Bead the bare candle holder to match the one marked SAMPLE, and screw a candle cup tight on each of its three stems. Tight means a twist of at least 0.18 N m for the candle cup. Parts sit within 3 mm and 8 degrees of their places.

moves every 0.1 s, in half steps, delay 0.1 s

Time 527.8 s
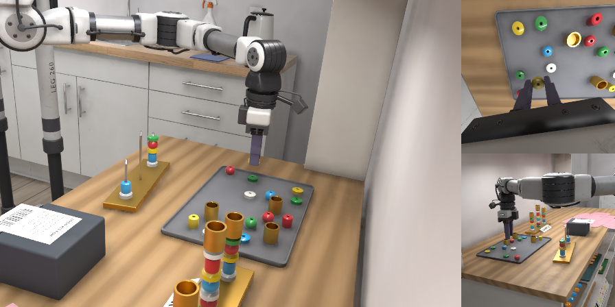C522 R516593462501600500485500401025e462535535

R403476465
R403474465
R402474463
R402476463
R402476463
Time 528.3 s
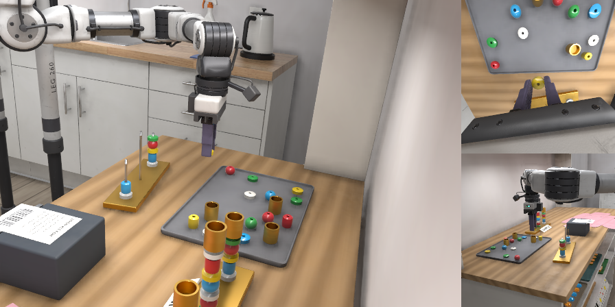C522 R490587452501600500485500401025e461531538

R402476463
R404476464e509492484
R407476464
R415478467
R428482473
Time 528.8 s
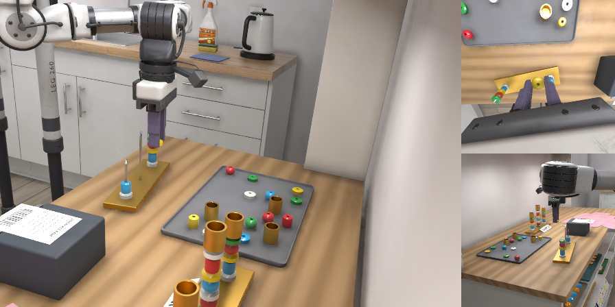C522 R464580443501600500485500401025e463527533

R443486479
R462490485
R477494492498500501500
R488496495
hold
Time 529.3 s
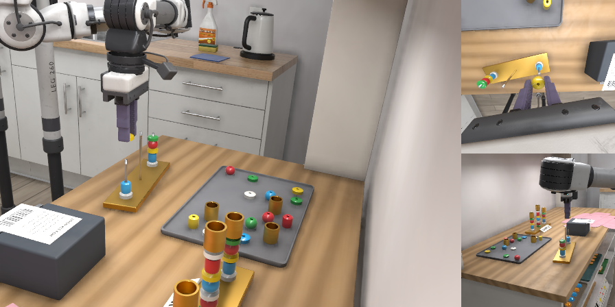C522 R455577440500600500485500401025e464525530

hold
hold
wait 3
R500514500
R500530500
R500540500
